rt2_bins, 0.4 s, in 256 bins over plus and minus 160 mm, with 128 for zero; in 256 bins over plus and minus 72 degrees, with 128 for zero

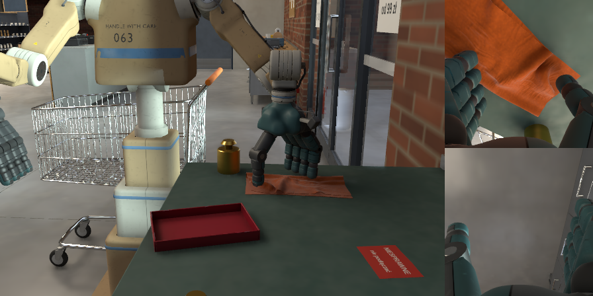R 662 -241 77, 0 0 -100, 0 100 0, 156, tips 0 -96 181, 43 93 184, 14 93 184, -14 93 184, -43 93 184. L 521 472 39, 0 -1 -100, 66 -75 1, 118, tips 0 73 180, 43 -70 183, 14 -70 183, -14 -70 183, -43 -70 183. Camera 1566 424 401, -96 -9 -28, -9 100 -1

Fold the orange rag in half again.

0 128 128 128 128 128 128 0 128 128 128 128 128 128 128 128 128 128 128 128 128 128 128 127 125 118 128 128 128 62 128 128 128 128 128 128 128 128 128 128 128 128 128 128 128
